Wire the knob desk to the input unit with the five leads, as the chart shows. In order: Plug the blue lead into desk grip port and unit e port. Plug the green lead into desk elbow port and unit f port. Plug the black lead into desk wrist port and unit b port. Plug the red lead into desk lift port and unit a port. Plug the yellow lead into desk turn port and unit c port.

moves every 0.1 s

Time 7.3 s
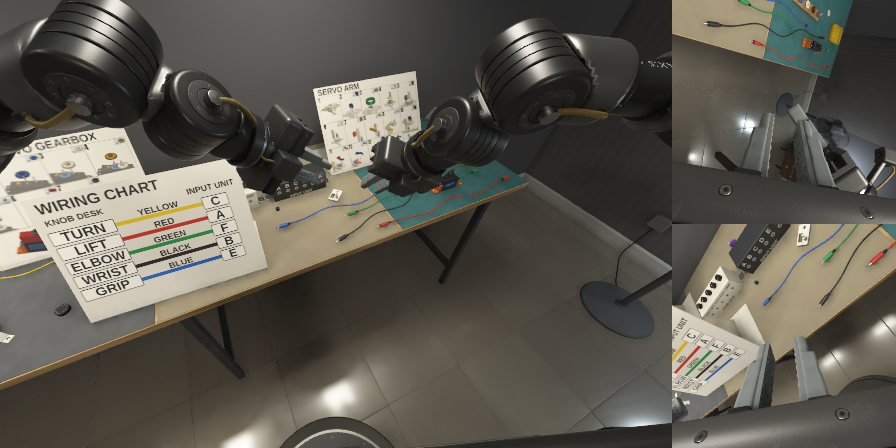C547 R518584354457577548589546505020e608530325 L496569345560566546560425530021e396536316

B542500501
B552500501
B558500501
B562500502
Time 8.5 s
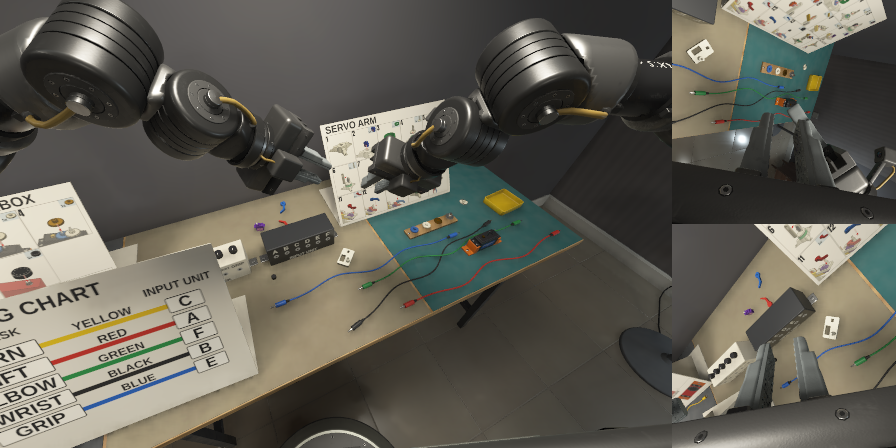C548 R518585353457577547589546504020e608529323 L496570345560566545560426530021e396535315

hold
hold
hold
hold
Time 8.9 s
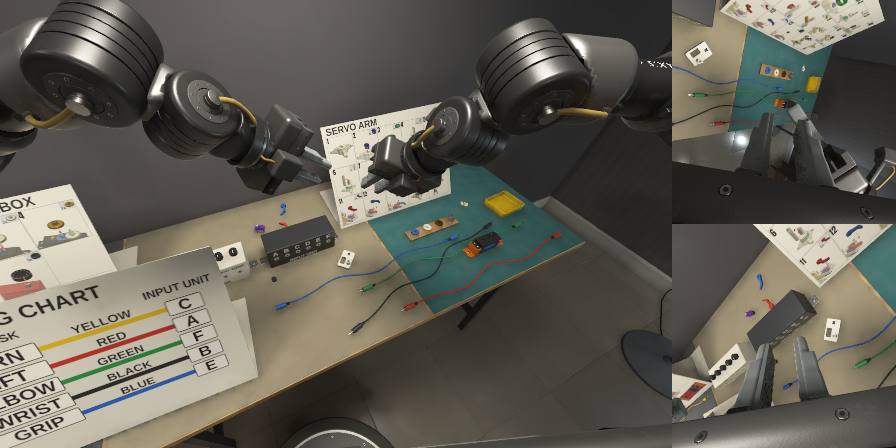C547 R518584353457577547589546505020e608529323 L496570345560566545560426530021e396536315

hold
R502509502498504499500 L502512497495496500500
R505516502495507499500 L505522491490493500500
R508522502493510498500e492500504 L507531487487490500500e517500507
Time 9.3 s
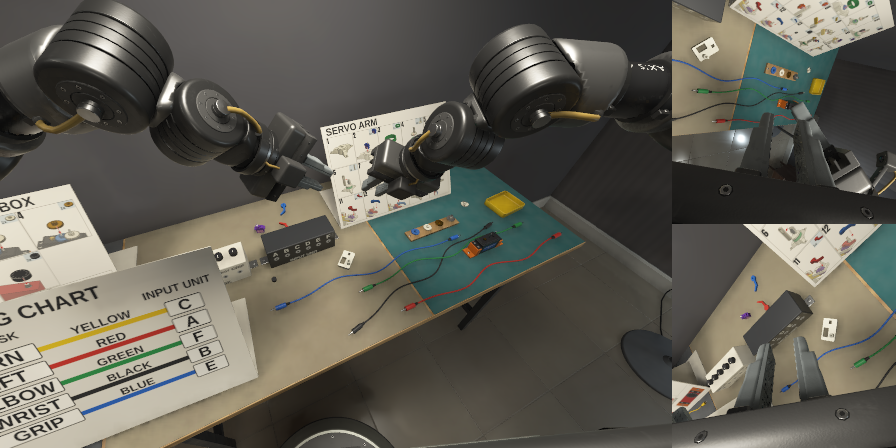C548 R519587354460579547589545499020e607530324 L497574343558569544558428538021e398536316

R511524503493512498500e492495503 L507533487485488500500e517493505
R513523505493513498500e492495502 L506533487484486501500
R515522506494514498500 L503532487484485501500
R517519506494513498500e495498502 L502529488485485501500e518493504
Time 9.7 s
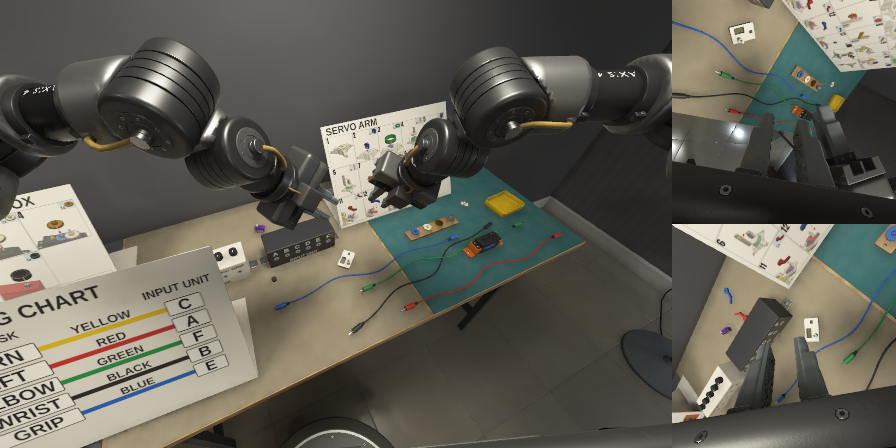C548 R524597356471584545588542479020e604529325 L499587338549578538549439562021e405535319

R520518506494514497500e497494500 L501528489486485502500e517491505
R523515507494514497500e499493499 L498524490487485502500e516494504
R525514508495514497500e500493498 L496523489487484502500e515494503
R528513510495514497500e502492497 L494521491487484502500e513489501
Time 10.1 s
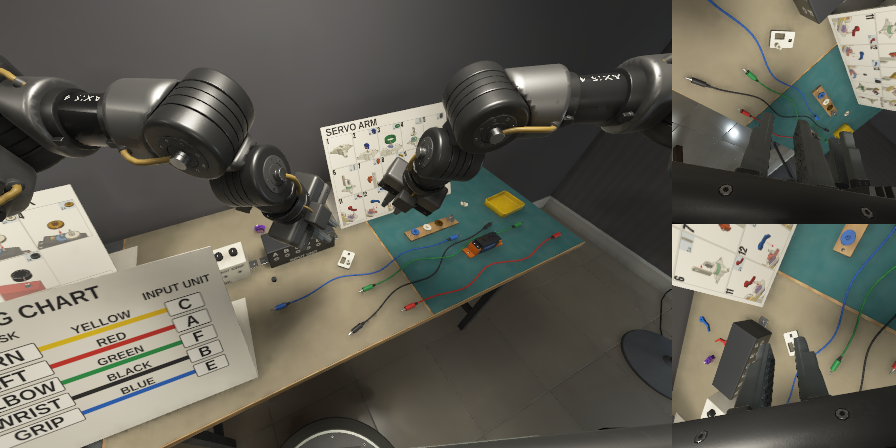C548 R533604359482589543584536459020e604527325 L499598334540586532534453582021e412533320

R530512510495514497500e503495497 L493519493487484503500
R533512511495515496500e504499498 L491518494488483503500
R534513511495515495500e500497499 L490518494488483503500
R534514512495515494500e496494500 L488519496488483504500e508495501
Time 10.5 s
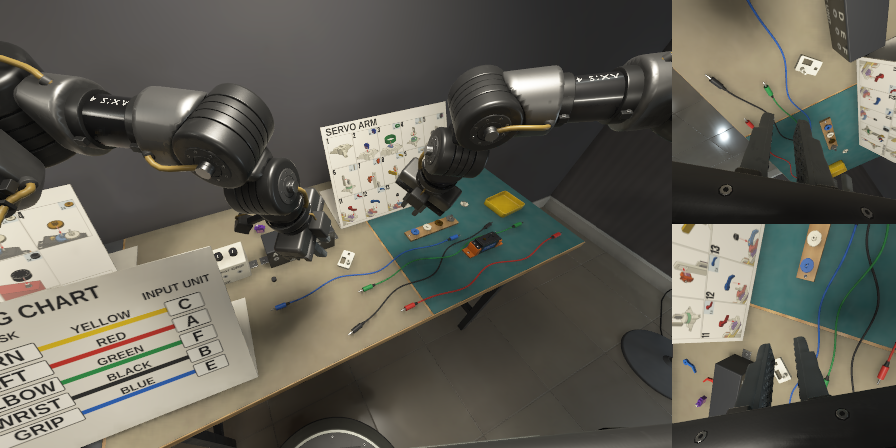C548 R546609363495592538575529440020e605526324 L495606331530592525514470594021e416532321

R535516512495515493500e494497502 L488519497489483504500e509493500
R536518512495515492500 L487520498489483504500e508500501
R537520511495515491500 L487521498489483505500
R537523512495515490500e485505508 L486524500489483505500
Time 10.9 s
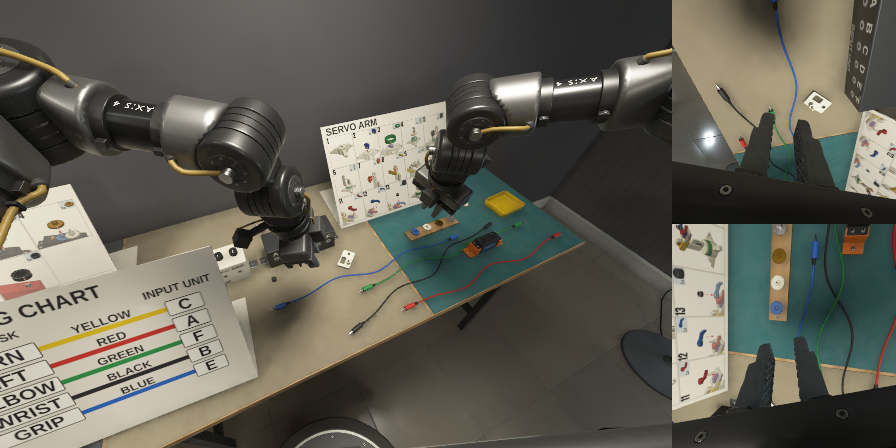C547 R560616369513594531562516424020e603527325 L490614331519597516492486599021e419531322

R536525513495515490500e480505509 L486526500490484505500e507509503
R535528513496515489500 L486528500490484505500e509505502
R532530510496513490500 L487529501492485505500
R524529507498510492500 L491528501494489504500
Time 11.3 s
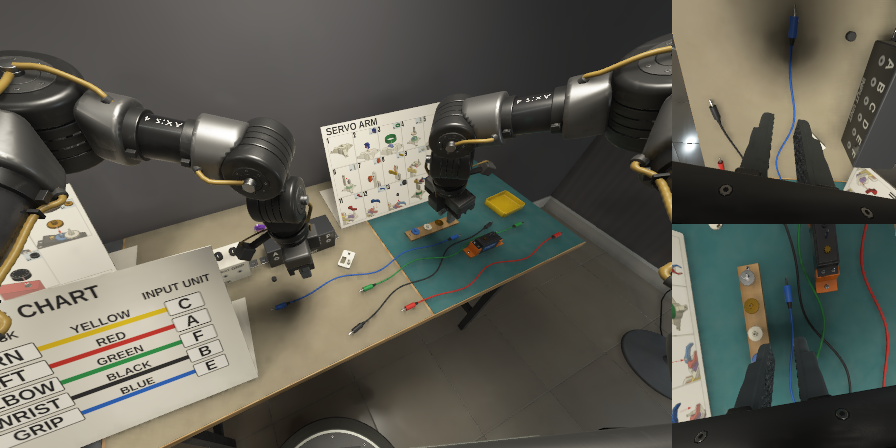C548 R574627374531593520547503412020e595532329 L485625331510599506470497595021e422535323

R516526505499506495500 L495527500496493503500
R507522502500503497500 L497522500
R502516500 L499516499
R500509500 L500508499
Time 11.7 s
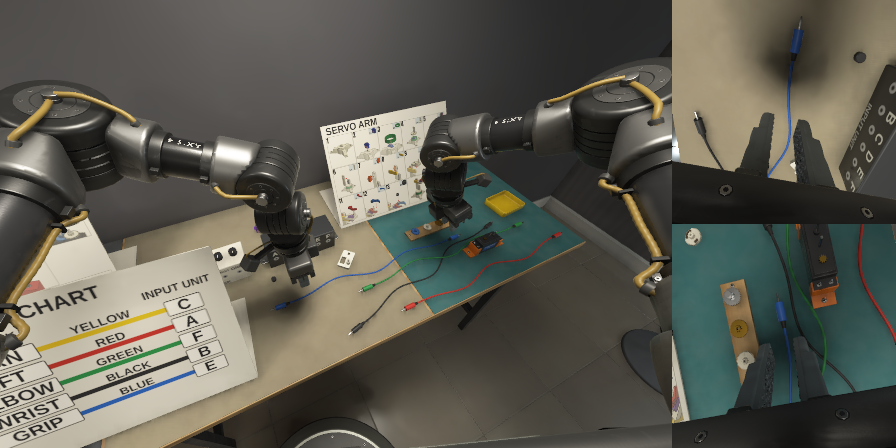C548 R579636375537591517542500409020e592539331 L483634331507600502464500593021e423542324

L500503499
hold
hold
R511512506
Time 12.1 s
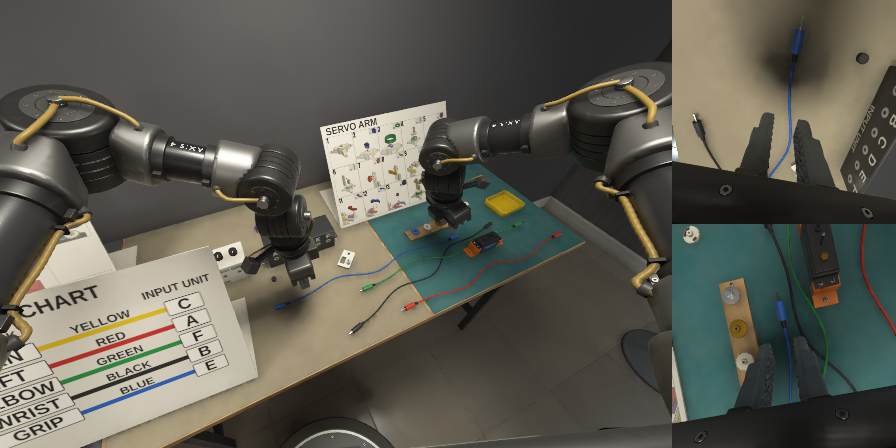C548 R579637375537591517542500409020e592540332 L484635331507600503464500593021e423543324

R521525512
R524533514
R519532512e506529500
R512527507e506530498
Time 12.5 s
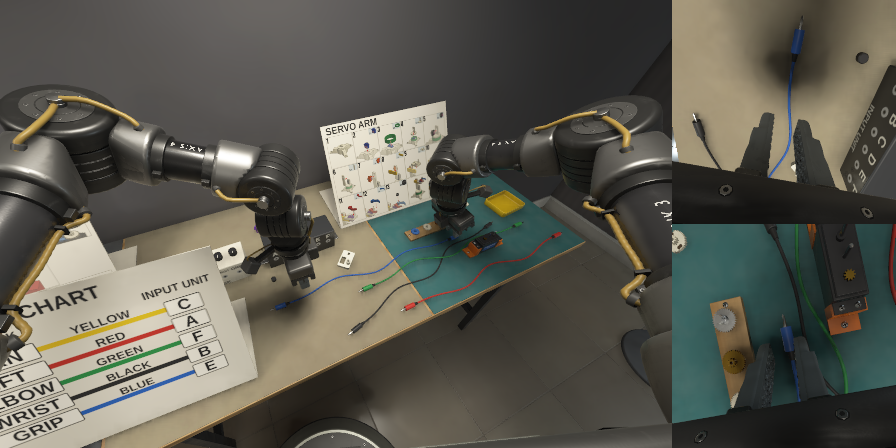C548 R587650380537591517542500409020e593549331 L483635331507600503464500593021e423543324

R507521503e504525499
R503516502e501516499
R501512501e499511500
hold
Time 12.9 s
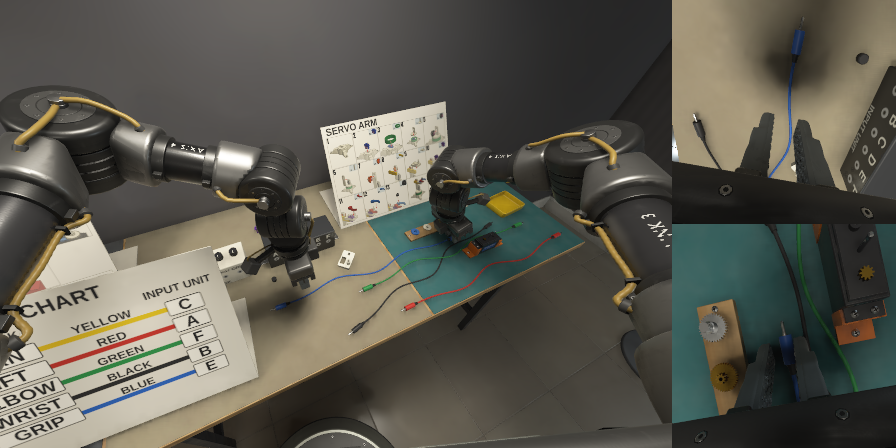C547 R589656381537591517542500409020e594557332 L484635331507600503465500593021e423543325

hold
R500504500
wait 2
R500502500
R500501500499500500480
hold
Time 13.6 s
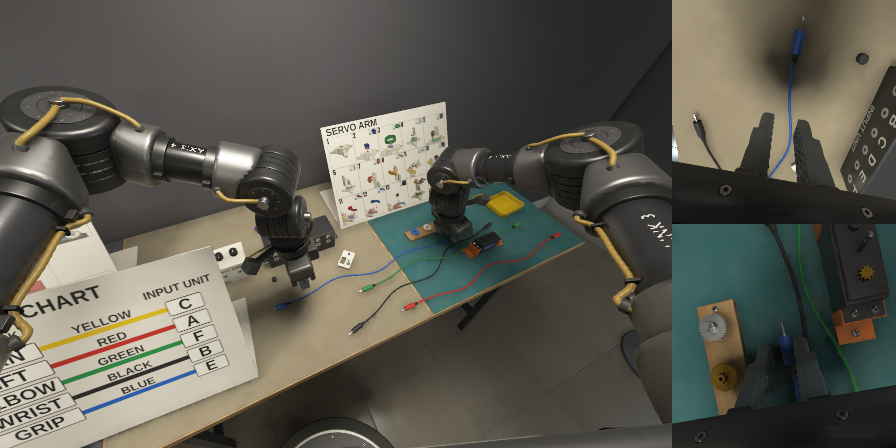C548 R589656381537591517542500409020e594557331 L484636331507600503465500593021e423543324

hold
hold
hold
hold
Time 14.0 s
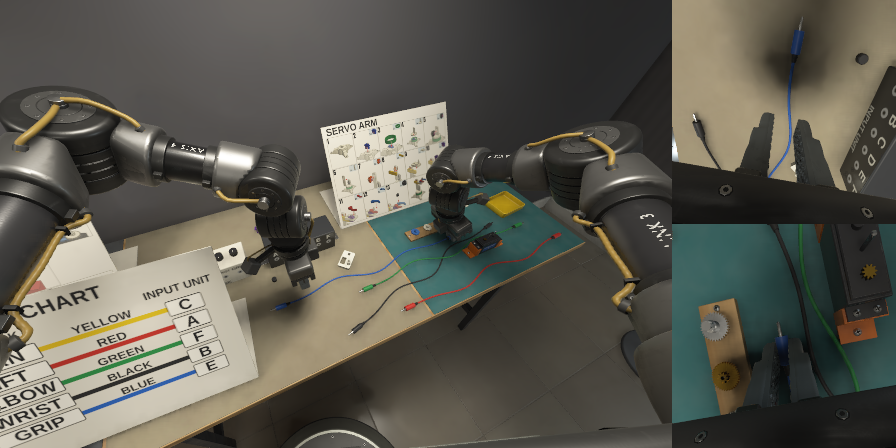C548 R588656381537591517542500409011e594557331 L484636331507600503465500593021e423543324

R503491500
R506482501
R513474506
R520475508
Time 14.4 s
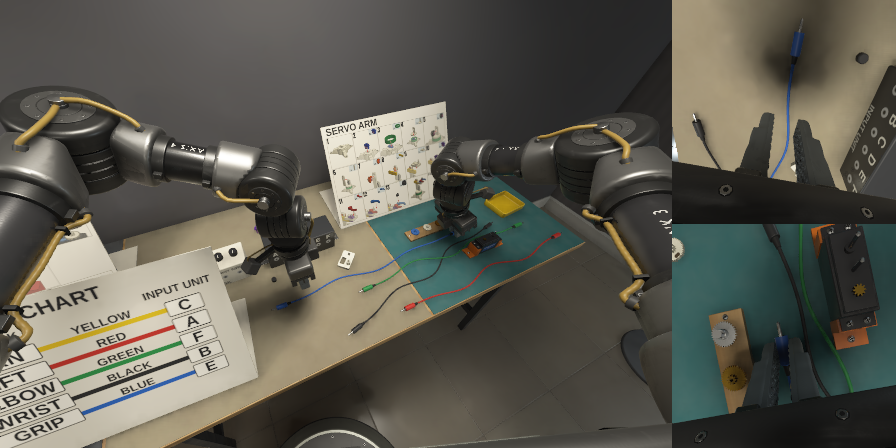C548 R590652382537591517542500409011e596553331 L483636331507600503465500593021e423543324

R524482511
R522493510
R519498508
R514498506
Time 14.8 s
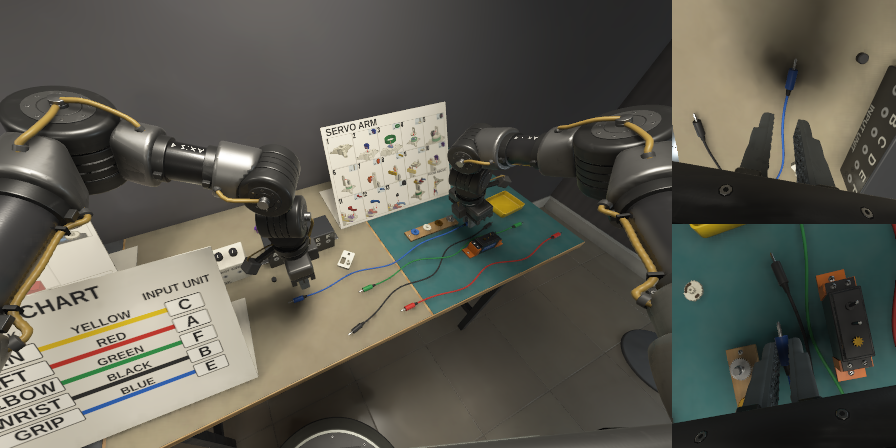C548 R599646386537591516542499409011e600551330 L483636331507600503464500593021e423543324

R507499503
hold
R500500500
hold
hold
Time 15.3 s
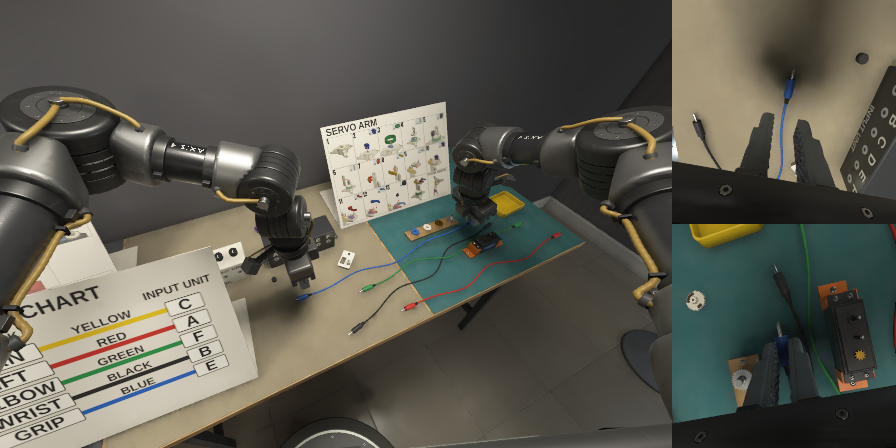C548 R602645387537591516542499409011e600551329 L484636331507600503464500593021e423543324

L498517501500499500500
L497533502500498500500
L497540501499498501500
L498535502e504523500
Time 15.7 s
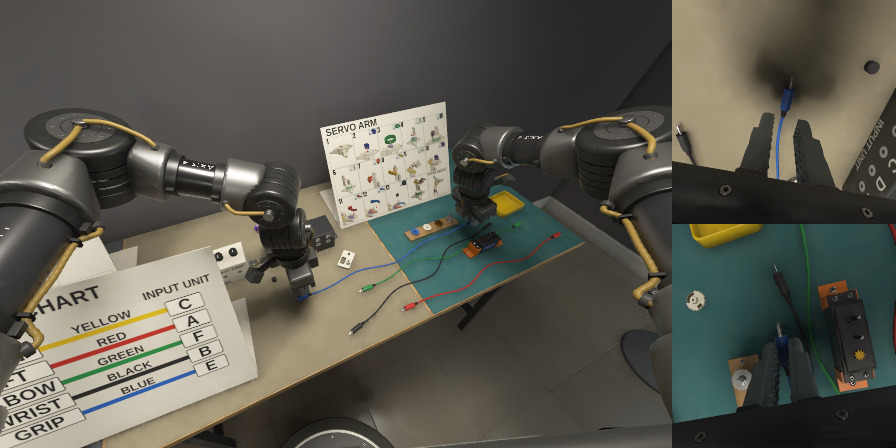C548 R602645387537591517542499409011e600551330 L483644331506600503463500593021e424551325

L499528500e503518500
L499521500e502514500
L500516499
L500510500
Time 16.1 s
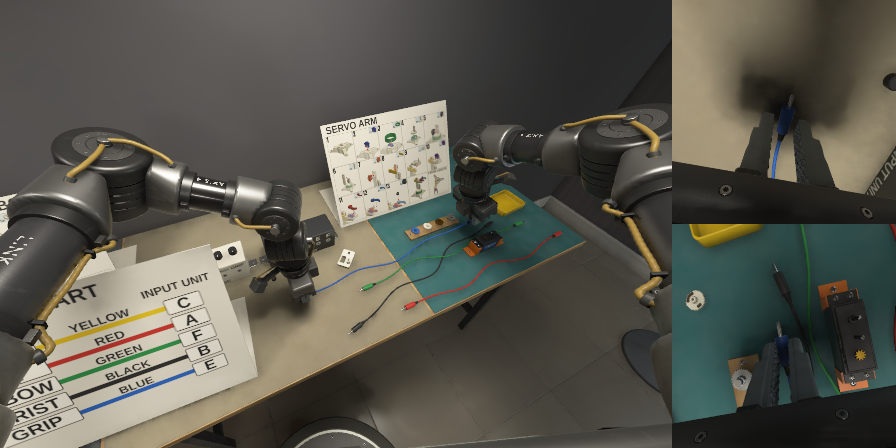C548 R602644387537591517542500409011e601550329 L482654331506600502462500593021e425556325

L500506500
hold
hold
L500500500500499500480
hold
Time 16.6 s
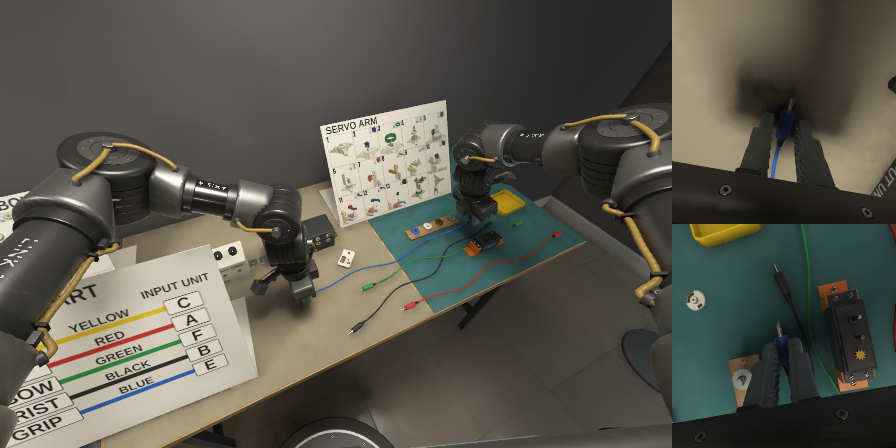C548 R602644387537591517542499409011e601550329 L482656332506600502462500593021e425558325

hold
hold
hold
hold
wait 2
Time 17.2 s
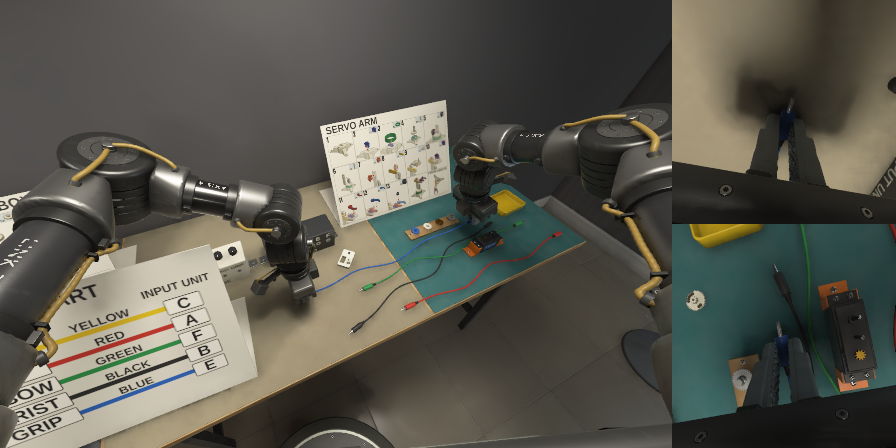C548 R602644387537591516542499409011e601550329 L482656332506600502462500592011e425558325

R498491499 L501488500501501499500
R496481498501499501500 L503475501
R494468496 L504460502502501499500
R493460493501498500500 L504450502504502500500
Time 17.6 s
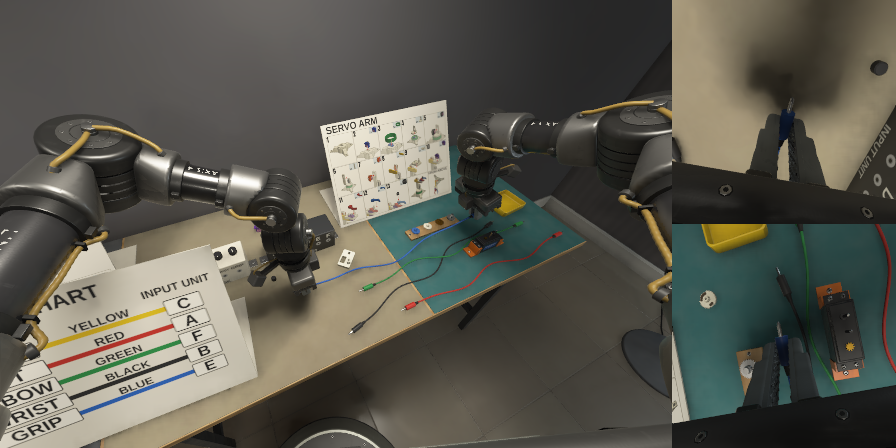C548 R601638386536591518542501409011e603546328 L483647332507600504463499593011e424552324

R491454491502496500500 L502443503506503499500e495456497
R490452490502495501500 L500442503508504499500e494452494
R488451489503494501500e511462487 L497442503510505499500
R486451488503493501500e508458485 L494442502512507499500
